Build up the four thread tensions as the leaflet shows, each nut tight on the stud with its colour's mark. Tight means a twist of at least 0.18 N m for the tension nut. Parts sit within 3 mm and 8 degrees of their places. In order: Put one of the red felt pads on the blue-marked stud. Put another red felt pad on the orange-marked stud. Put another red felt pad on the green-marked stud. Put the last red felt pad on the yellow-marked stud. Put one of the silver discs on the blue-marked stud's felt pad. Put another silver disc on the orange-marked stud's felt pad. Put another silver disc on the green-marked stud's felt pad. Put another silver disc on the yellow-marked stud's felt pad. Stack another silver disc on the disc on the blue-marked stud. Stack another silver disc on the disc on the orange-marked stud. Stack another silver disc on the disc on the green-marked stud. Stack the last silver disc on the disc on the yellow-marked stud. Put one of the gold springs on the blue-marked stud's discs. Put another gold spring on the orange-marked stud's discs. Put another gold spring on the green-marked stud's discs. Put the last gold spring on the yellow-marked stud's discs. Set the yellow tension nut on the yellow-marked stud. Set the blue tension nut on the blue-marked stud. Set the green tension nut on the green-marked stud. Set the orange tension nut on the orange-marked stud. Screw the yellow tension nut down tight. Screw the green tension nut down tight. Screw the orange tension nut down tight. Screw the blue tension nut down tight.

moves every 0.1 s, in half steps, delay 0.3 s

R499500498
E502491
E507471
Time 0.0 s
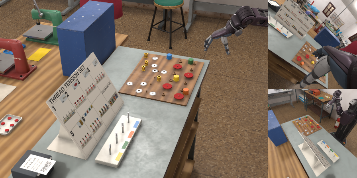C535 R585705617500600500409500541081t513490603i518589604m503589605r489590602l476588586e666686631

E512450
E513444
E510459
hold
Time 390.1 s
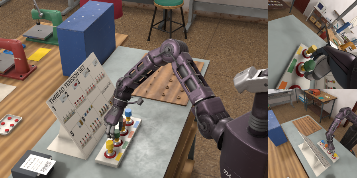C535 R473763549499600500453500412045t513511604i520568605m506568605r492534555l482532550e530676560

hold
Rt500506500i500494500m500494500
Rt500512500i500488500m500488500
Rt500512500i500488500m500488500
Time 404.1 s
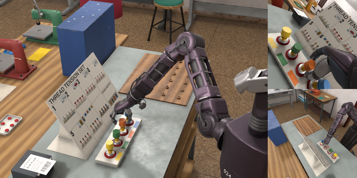C535 R479762566500600500400500494045t512511604i520568605m506569606r492534556l482533549e545668561

R501500497500404500500
R500500496500404500500
R501498494500404500500
R502498496499412498500t500506500i500494500m500494500
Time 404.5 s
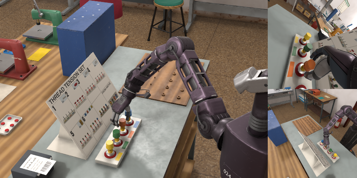C535 R479762566500600500429500430045t512511604i520568605m506569606r492534556l482533550e536673561

R501500497499444498500t500512500i500488500m500488500
R501500497500476500500t500512500i500488500m500487500
R502498496500490500500t501503500i499499500m499498499
R501498497500502500500t501512497i499495499m499495498r500500498l501500498
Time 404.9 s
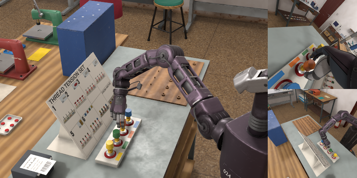C535 R479762566500600500491500400043t512512604i520567605m506567606r492534556l482533550e527682562

R500500496500544500500t503524492i498489497m499490496
R500498496500586500500t504530487i498485495m500486494r500500497l501500498
R502496496500608500500m500489495l501500498
R501498494500616500500t505531487i498484495m500487495r500500498
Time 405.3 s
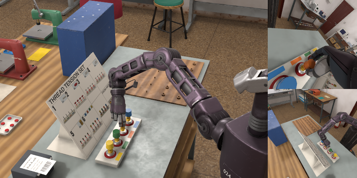C535 R479762566500600500502500400025t512520604i520558605m505558605r492534555l482533550e525684562

R500498496500616500500r500500498l500500498
R500496496500614500500i498485495r500500498l500500498
R500498496500614500500t506531488i498487496m499488495r500500498l500500498
R500498496500614500500t506528489i499488496m499490495r500500498l500500498
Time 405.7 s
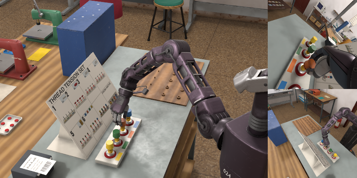C535 R479762566500600500436500423021t511522604i520556605m505555604r492534552l483533547e535674561

R500498496500614500500t506526491i499490497m499491497r499500498
R498498494500614500500t506524492i499491497m500492497l500501499e532536534
R498498494500612500500t505523492m500493497r500501499l500501499
R498498494500614500500t505522493i498491498r500501499
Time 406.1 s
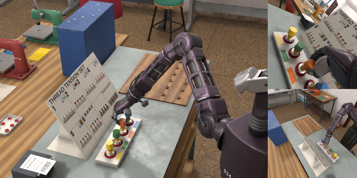C535 R479762566500600500400500496021t511521604i520555605m505554604r492533550l483533545e545668561

R496498493500614500500t506521493i498492498r500501499l500501499
R497498495502606499500t505516496i499493498m500494498e427522490
R497498495502570499500t502506499i500498499m500498499e444506483
R497500495501532502500t500499500i501501500m500501500r500499501l500499501
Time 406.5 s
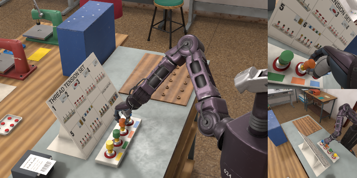C535 R480762566500600499437501578022t510521604i520556605m505555605r492534548l482534543e543677566

Rt501497500i500503500m500503500
R498498497t501495500i500505500m500504500
Rt503488500i500512500m500512500r500500503l501499502
Rt502491500i500509500l501499504
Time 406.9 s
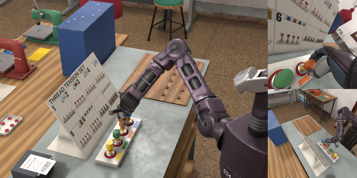C535 R480762566500600500475500597025t509520604i520557605m505557605r492534548l482534543e536678564

Rt502495500m500506500r500499503
Rt501500500r500501503
R501500497502492499500r500501503l500500502
R499498498500454500500r500501503
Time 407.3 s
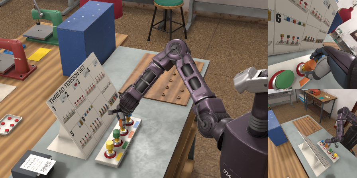C535 R479762566500600500475500597044t512510604i520567605m505567605r492534551l482533546e536678564

R500498500500414500500e549470499
R503498498500392500500l500500501
R502498496500388500500
R501498497500388500500
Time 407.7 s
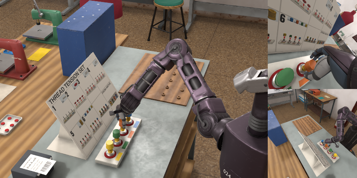C535 R479762566500600500462500593045t513510604i520568605m505568605r492534554l482532549e538677565

R502498499500388500500
R499498498500386500500
R498498497500388500500e454496484
R501500497500386500500
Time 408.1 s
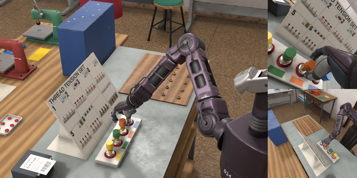C535 R479762566500600500407500538045t513510604i520568605m505568605r492534555l482532550e548671564

R504502500499388498500
R503500498499388498500
R501500497499388498500
R501500497500390500500
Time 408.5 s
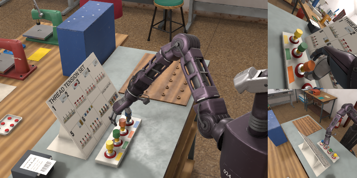C535 R479762565500600501410500457045t513510604i520568605m505568605r492534555l482532550e541670561

R501500497500396500500t500506500i500494500m500494500
R501500497499432498500t500512500i500488500m500488500
R501500497499472498500t500512500i500488500m500488500
R501498497500492500500t500502500i499499500m500499500
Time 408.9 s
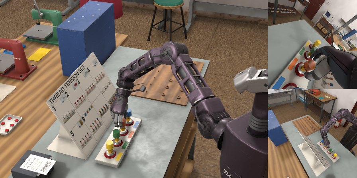C535 R479762566499600500481500402045t513511604i520568605m505568605r492534555l482532550e528683563

R501498497500502500500t501511497i499496499m500496498r500500499l500501499
R500500496500542500500t502523492i498489497m500491496r500500497l500500498
R498500497501588502500t503530488i498485496m499486495l501500498
R500498496501610502500m499489496l501500498
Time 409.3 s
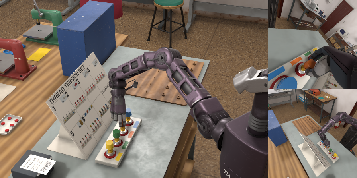C535 R479762566500600500503500400026t513519605i520558605m505558605r492534555l482532550e526685563

R500498496500614500500t504530488i498484495m499488496r500500498l501501498
R500498496500614500500r500500498l500500498
R498498497500614500500r500500498l500500498
R498498497500614500500t506530487i498486495r500500498l500500498
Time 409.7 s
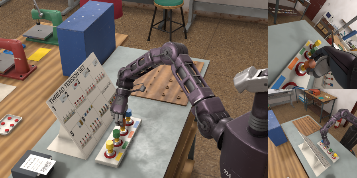C535 R479762566500600500454500411021t511522604i519557605m504555604r492534553l483533548e533678563

R498498497500614500500t506529489i498487496m501491496r500500498
R498498497500614500500t506527489i499488496r500500498l500501498
R498498497500614500500t506526490m501492496
R498500494500612500500t506525491i499489497m500492497r499501498e491532520
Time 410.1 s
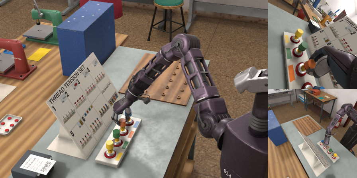C535 R479762566500600500403500475021t510521604i520556605m504554604r492534550l482533545e543669561

R497498495500612500500t506524492i498490497l500501499
R497498495502614499500m499492497
R497500495503606501500t505518495i498492498m500494498
R497500495503568501500t502506499i500497499m500498499
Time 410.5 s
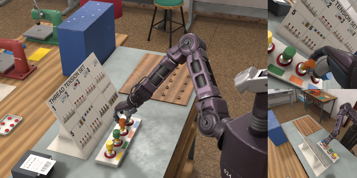C535 R480762566500600499416500555021t511522604i521556605m505555604r492534548l482534543e548673565

R497498495500530500500t500499500i501501500m501501500l500499501e474504493
Rt500497500i501503500m500503500
Rt501495500i500505500m500504500
R498500497t502488500i499512500m500512500r501498502l501499502
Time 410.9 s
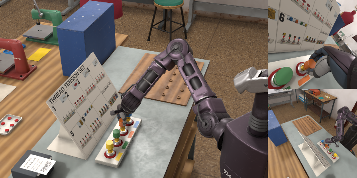C535 R480762566500600500472500596022t510521604i520556605m505556605r491535547l482535543e537678565

Rt502491500i499509500m500513500r500499505l501499504
Rt502495500i499505500m500507500
Rm500501500r500500503
R502498499500492500500r500500502l500500501
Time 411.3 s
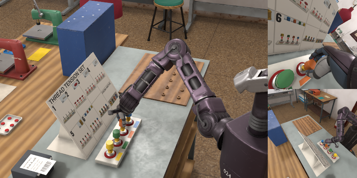C535 R479762566500600500475500597035t511515604i521563605m505562605r491534548l482534544e535678564

R500498500500454500500r500500502l500500501
R499498498500414500500l500500501
R502498496500392500500r500500502l500500501
R503498498500388500500l500500501
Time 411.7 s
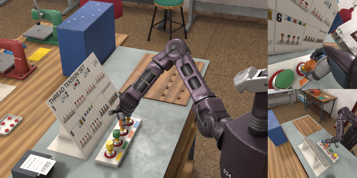C535 R479763566500600500473500596046t513510604i520568605m505569605r492534553l482533547e536677564

R502500499500388500500l500500501e530476491
R499500498498386501500l500500501
R498498497498386501500
R498496497499386503500
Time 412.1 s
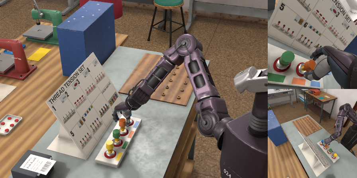C535 R479762566501600500412500547046t513510604i520568605m505569605r492534555l482533549e548671564

R501498497500388500500e454518499
R503500498499388498500
R503502498499388498500
R501502497500388500500
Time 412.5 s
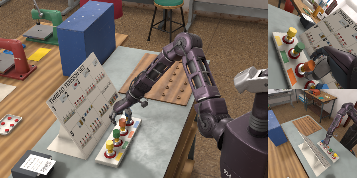C535 R479762566499600500403500476046t513510604i520568605m505569605r492534555l482533550e543668561

R501500497500390500500
R501500497500396500500t500506500i500494500m500494500
R501500497502434499500t500512500i500488500m500488500
R501500497501472497500t500512500i500488500m500488500
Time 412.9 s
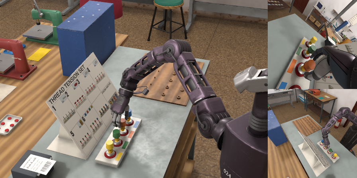C535 R479762566500600500452500412046t513510604i520568605m505569605r492534555l482533550e533677563

R501498497500490500500t500502500i500499500m500498500
R501498497500502500500t501507498i499497499m500498499r500500499l501500500
R501500497500544500500t502520494i499491497m500493497r500500498l501500498
R500500496500586500500t503530489i498485496m499487495r500500497
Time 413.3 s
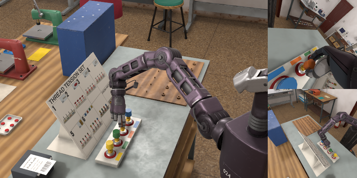C535 R479762566500600500501500400027t513519604i520558605m505558605r492534555l482533550e526684563

R501498497501608502500t503529489i498486496l501500498
R500498496501614502500t504531488i498485496m500488496r500500498l501500498
R498498497500616500500i498485495r500500498
R498498497500612500500m500488495r500500498l500500498
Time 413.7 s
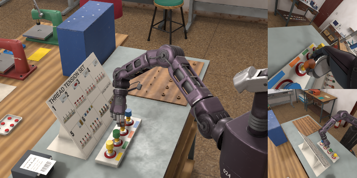C535 R479763566500600500473500404022t512521604i520556605m505556604r492534553l482533548e530680563

R498498497500614500500t506530488r500500498l500500498
R498498497500612500500t506529489i498487496m499489496r500500498
R498498497500614500500t506528489i498488496m500490496r500501498l500501498
R498500497500614500500t506527490m500491496e524530527
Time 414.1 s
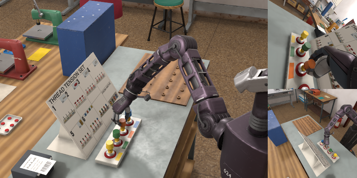C535 R479763566500600500406500465022t511521604i520555605m505555604r492533551l483533546e543669561

R498500497500612500500t506526490i497489496r500501499
R497498495501612502500t506525491r500501499l500501499
R497498495503612501500
R495500496500606500500t504519494i499490497m500493497e431530497
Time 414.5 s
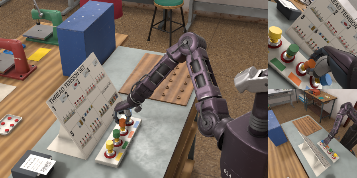C535 R480763566500600500407501537021t511521604i521555605m505555604r492534549l482534544e548671564

R495500496500570500500t501507498i500496499m500498499
R495498496500528500500t500499500i500501500m500501500r500499501l500499501e473504491
Rt500497500i500503500m500503500
R498498497501500502500t501495500i500505500m500505500
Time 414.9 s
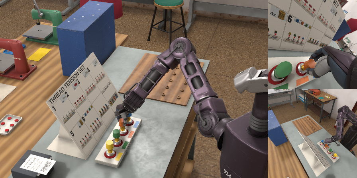C535 R480763566500600500463500593022t513521604i520556605m504555604r492535548l482535543e539678565

Rt501489500i500512500m501512500r500500502l501499502
R499500498t501491500i499509500m501511500r500501504l501499504
Rt501495500m501506500r500500504
Rt500499500
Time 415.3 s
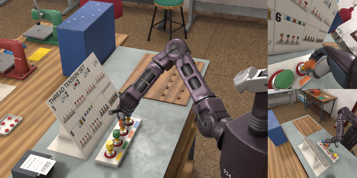C535 R479762566500600500475500597028t512518604i521559605m504559604r492534549l482534544e535678564

R501498497500476500500r500500502l500500501
R499498498500432500500l500500502
R502498499500400500500r500500502
R503498498500390500500
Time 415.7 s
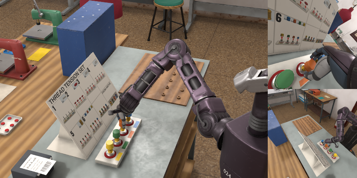C535 R479763566500600500475500597046t513510604i520568605m505569605r492534553l483533547e535678564

R501498497500388500500l500500501
R499500498500386500500
R499500498500388500500
R499498498498388501500
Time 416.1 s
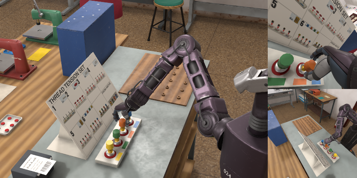C535 R479763566500600500423500564046t512510604i520568605m505569605r492534555l482533549e546673565

R500498496498388501500e453506490
R502500496500388500500
R503500498500388500500
R502500499499386498500
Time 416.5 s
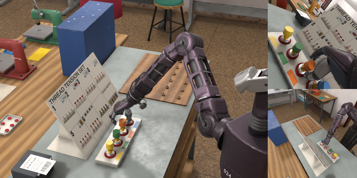C535 R479762566500600500403500476046t512510604i520568605m505569605r492534555l482533550e541669561

R501500497501388497500
R501500497502388499500
R501500497500412500500t500512500i500488500m500489500
R501500497499454498500
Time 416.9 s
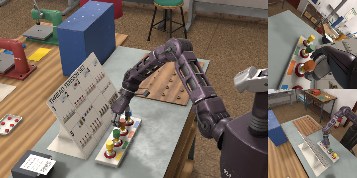C535 R479762566500600500443500418046t512510604i520568605m505569605r492534555l482533550e534676562

R501500497500484500500t500511500i500488500m500489500
R501498497500494500500t500502500i500499500m500499500
R501498497500522500500t501512497i499496499m500497499r499500499l500500499
R499500498500568500500t503524492i499490497m499492497r499500497l500500498
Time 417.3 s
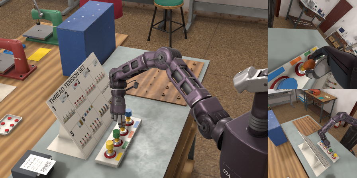C535 R479763566500600500501500400029t512518604i520560605m505560605r492534555l482533550e526684563

R500498496500600500500t504529488i499487495m499489495l501500498
R501498494501610502500t504527489i498486495l501500498
R500498496501614502500t505530488i498483495m500487495r500500498l501501498
R500496496500614500500i498484495m500488496r500500498
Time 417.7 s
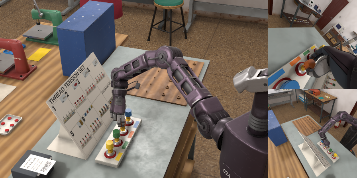C535 R479763566500600500472500404022t512522604i520557605m505556604r491534553l482533549e531679563

R497498495500614500500t506531487r500500498l500500498
R497498495500612500500t506531487i497486495r500500498l500500498
R500498496500614500500t507529489i497488496m500490496r500501498
R500498496500614500500t507527490m500491496r500501498l500501498e539524527
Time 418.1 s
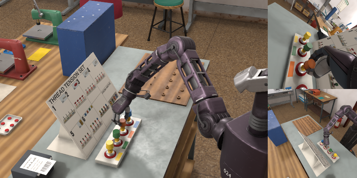C535 R479763566500600500415500447021t510521604i521555605m505555604r491534551l483533546e539671561

R498498494500614500500t507525492i498489497m499492497r500501498e512534526
R498498494501614502500t506524492i498489497m499493497
R497498495501614502500t506523492r500501499l500501499
R497500495500614500500t506522493i499489497e431530497
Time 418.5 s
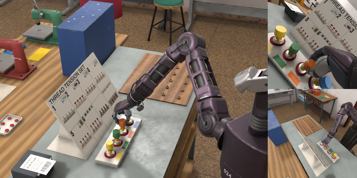C535 R479763566501600500404501526021t511521604i520555605m506555604r492535549l482534544e548671564

R497500495502588499500t503511498i500494499m500496499
R497500495502546499500t499500500i500499500m500499500r500499500l500499501e461510492
R495500496500516500500t500498500i499502500m500502500
R497500495500504500500t501496500i499504500m500504500
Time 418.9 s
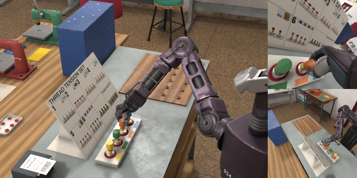C535 R480763566500600500462500593022t511521604i520556605m505555604r492536547l482535543e538678565

Rt502490500i500511500m500511500r500500501l500500501
Rt502490500i500511500m500513500r500499503
R499498498t501494500i500507500m501508501l501499504
Rm501502500r500499505l501500503
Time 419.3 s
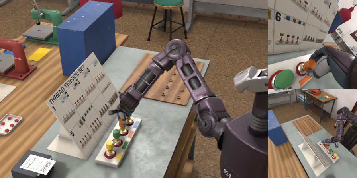C535 R479763566500600500475500597027t510518604i519558606m504558605r492535548l481534544e535678565

R500498500500476500500r500500504l500500502
R499498498500432500500t501501500m500499500r500500503l500500501
R502498499500400500500i501500500r500500502l500500501
R503498498500388500500l500500501
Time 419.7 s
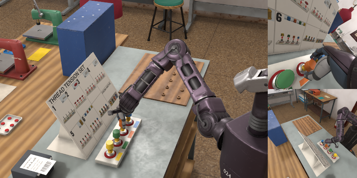C535 R479763566500600500475500597046t512510604i519568606m505569605r492533551l482533547e535678565

R503498498500388500500r500500501l500500501e543476494
R501498497498388501500l500500501
R499498498498388501500l501499502
R498498497499388503500e461488480
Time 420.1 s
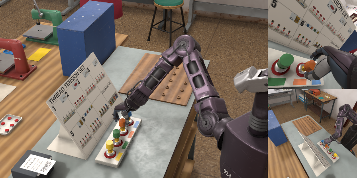C535 R479763566501600500423501564045t513510604i520568606m505568605r492533555l482534548e545673565

R501500497500388500500
R503500498499386498500
R502500499499388498500
R501500497500388500500
